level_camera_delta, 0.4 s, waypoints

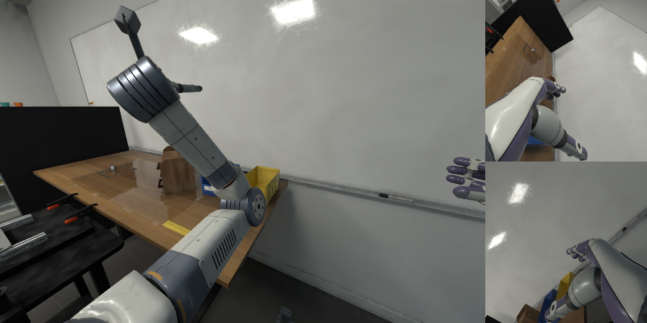R 326 99 217, -66 -6 75, 75 -8 65, 96, tips 15 -12 123, 21 106 124, 4 106 125, -13 107 122, -28 104 102. L -171 -34 481, 36 -8 93, 92 -17 -37, 96, tips 15 12 123, 21 -106 124, 4 -106 125, -13 -107 122, -28 -104 102. Base. Camera 484, 0 32 95, 100 0 0

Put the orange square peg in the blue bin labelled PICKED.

R499500500500500500500 L499500500 B517503413
